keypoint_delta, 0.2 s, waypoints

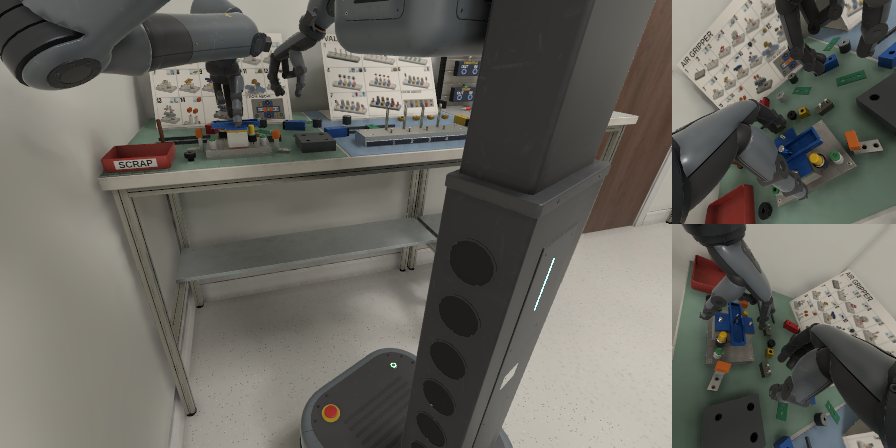R -118 117 915, 0 100 0, -92 0 39, 36, tips 17 20 124, 26 73 125, 6 73 125, -13 40 66. L -236 165 837, 1 100 -1, 31 -1 -95, 94, tips 17 9 123, 29 -102 125, 6 -102 124, -13 -40 66. Base. Camera 1104, 0 48 88, 100 -1 0

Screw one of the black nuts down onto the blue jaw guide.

R499500500505501498496501501t500499500i500500500m500500500r500500500 L500498500499500504501500496t500500501i500500500m500500500r500500500 B500500500
